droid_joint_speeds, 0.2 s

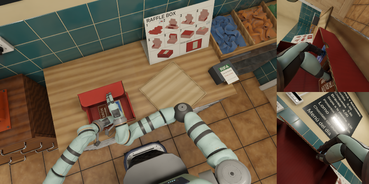R joints 68 11 -81 95 5 -121 134, 506 85 216, 89 0 -45, 45 -1 89, 6, tips 14 31 104, 21 49 107, 5 51 106. L joints 33 53 -45 112 80 -47 -27, 438 120 50, 36 -12 -92, -13 98 -18, 77, tips 13 5 104, 17 -84 106, 4 -85 105. Torso joints 309. Base. Camera 251 31 1010, 28 -10 -95, -33 -94 1

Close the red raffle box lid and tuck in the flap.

[0.03, 0.01, 0.10, 0.10, 0.05, -0.04, -0.11, 0.90, 0.000, -0.016, 0.000, 0.005, 0.019, 0.002, -0.001, 0.015, 0.001, -0.01, 0.00, 0.00, 0.01, -0.01, 0.00, 0.01, 0.23, 0.000, 0.000, 0.000, 0.000, 0.000, 0.000, 0.000, 0.000, 0.000, 0.001, 0.000, 0.000, 0.00]
